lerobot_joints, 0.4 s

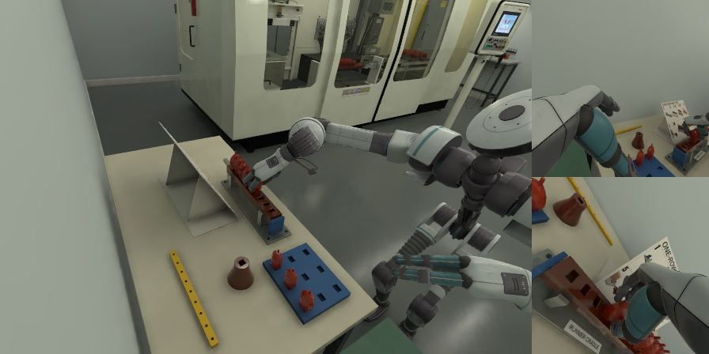R joints 98 70 -49 116 45 -94 27, 716 -490 136, -2 -47 -88, 100 -6 0, 36, tips 20 28 153, 34 85 155, 8 85 154. L joints 86 38 -14 118 76 -71 44, 711 102 321, 8 -76 -65, -89 24 -39, 119, tips 21 14 152, 30 -130 154, 6 -130 154. Torso joints 312. Base. Camera 1212 187 769, -50 -64 -58, -82 56 9
{"right_j1.pos": 98.2, "right_j2.pos": 70.5, "right_j3.pos": -48.9, "right_j4.pos": 116.1, "right_j5.pos": 44.8, "right_j6.pos": -94.2, "right_j7.pos": 26.9, "right_grip.pos": 31, "right_thumb_x.pos": 19.9, "right_thumb_y.pos": 28.2, "right_thumb_z.pos": 152.8, "right_index_x.pos": 34.3, "right_index_y.pos": 84.8, "right_index_z.pos": 154.7, "right_middle_x.pos": 8.3, "right_middle_y.pos": 85.0, "right_middle_z.pos": 154.3, "left_j1.pos": 85.6, "left_j2.pos": 37.8, "left_j3.pos": -14.2, "left_j4.pos": 118.1, "left_j5.pos": 76.2, "left_j6.pos": -71.1, "left_j7.pos": 43.5, "left_grip.pos": 100, "left_thumb_x.pos": 21.4, "left_thumb_y.pos": 13.5, "left_thumb_z.pos": 151.9, "left_index_x.pos": 29.9, "left_index_y.pos": -129.6, "left_index_z.pos": 153.6, "left_middle_x.pos": 5.8, "left_middle_y.pos": -130.1, "left_middle_z.pos": 154.5, "t1.pos": 311.5, "forward.pos": 0.0, "left.pos": 0.0, "turn_left.pos": 0.0}

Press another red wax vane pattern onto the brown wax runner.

{"right_j1.pos": 98.2, "right_j2.pos": 70.2, "right_j3.pos": -49.0, "right_j4.pos": 116.1, "right_j5.pos": 44.5, "right_j6.pos": -94.6, "right_j7.pos": 27.1, "right_grip.pos": 34, "right_thumb_x.pos": 19.4, "right_thumb_y.pos": 25.9, "right_thumb_z.pos": 152.2, "right_index_x.pos": 33.6, "right_index_y.pos": 87.0, "right_index_z.pos": 154.9, "right_middle_x.pos": 8.2, "right_middle_y.pos": 87.3, "right_middle_z.pos": 154.7, "left_j1.pos": 85.5, "left_j2.pos": 37.8, "left_j3.pos": -14.2, "left_j4.pos": 118.1, "left_j5.pos": 76.2, "left_j6.pos": -71.1, "left_j7.pos": 43.5, "left_grip.pos": 100, "left_thumb_x.pos": 21.3, "left_thumb_y.pos": 13.5, "left_thumb_z.pos": 151.9, "left_index_x.pos": 29.9, "left_index_y.pos": -129.5, "left_index_z.pos": 153.6, "left_middle_x.pos": 5.8, "left_middle_y.pos": -130.1, "left_middle_z.pos": 154.5, "t1.pos": 311.6, "forward.pos": 0.0, "left.pos": -0.2, "turn_left.pos": 0.0}
